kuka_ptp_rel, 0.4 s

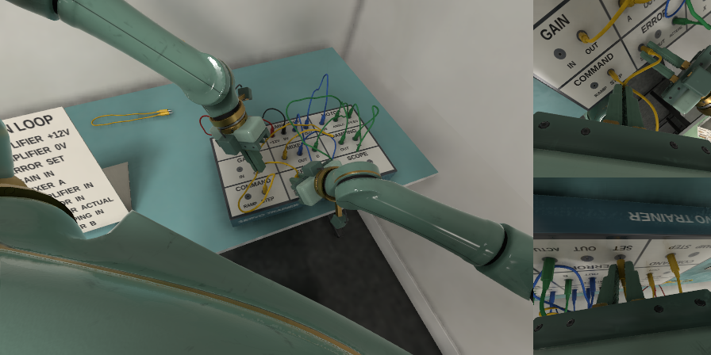R joints 61 19 -89 101 52 -59 43, 429 84 86, 29 56 -78, -89 45 -1, 11. L joints -61 133 37 121 117 -34 -124, 384 170 157, -5 -44 -90, -3 -90 44, 3. Torso joints 318. Base. Head 26 60. Camera 133 28 606, 45 21 -87, 43 -90 0

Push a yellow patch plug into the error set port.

R: PTP_REL {A1 -0.77, A2 -0.13, A3 -0.24, A4 -1.21, A5 -0.87, A6 1.29, A7 -0.88}
R: GRIP(0.0)
L: PTP_REL {A1 -0.02, A2 -0.02, A3 0.03, A4 -0.04, A5 0.07, A6 -0.04, A7 -0.06}
L: GRIP(0.0)
